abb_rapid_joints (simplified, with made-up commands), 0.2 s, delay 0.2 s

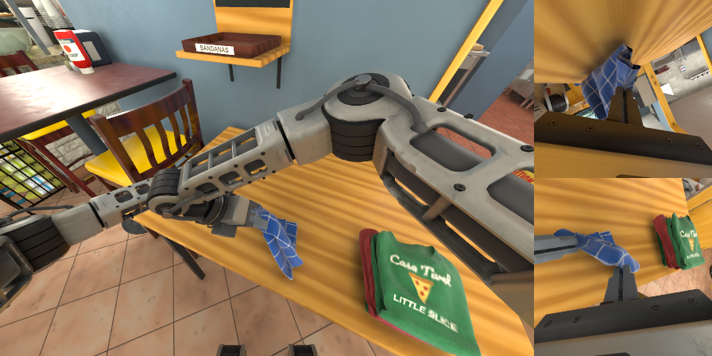R joints 95 -18 -113 84 -85 109 -64, 339 14 151, 16 -65 -74, -34 -74 58, 3. L joints 50 37 -72 77 -46 62 45, 426 40 88, -22 -91 -36, 70 -40 59, 4. Torso joints 445. Base. Head 0 45. Camera 121 0 521, 71 0 -71, 0 -100 0
T_ROB_R: MoveAbsJ [95.5,-17.6,-112.7,84.4,-85.3,108.6,-63.7], v10, fine, tool0;
T_ROB_R: g_MoveTo 3.4;
T_ROB_L: MoveAbsJ [50.0,37.3,-72.1,77.2,-45.5,62.0,45.1], v10, fine, tool0;
T_ROB_L: g_MoveTo 3.7;
Set_torso [445.1];
Set_base [0.0,0.0,0.0];
Set_head [0.0,45.0];

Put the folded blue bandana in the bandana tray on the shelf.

T_ROB_R: MoveAbsJ [97.1,-16.0,-111.6,87.2,-84.8,107.1,-66.4], v60, fine, tool0;
T_ROB_R: g_MoveTo 5.8;
T_ROB_L: MoveAbsJ [52.9,39.0,-73.2,80.9,-48.7,60.8,47.6], v80, fine, tool0;
T_ROB_L: g_MoveTo 5.5;
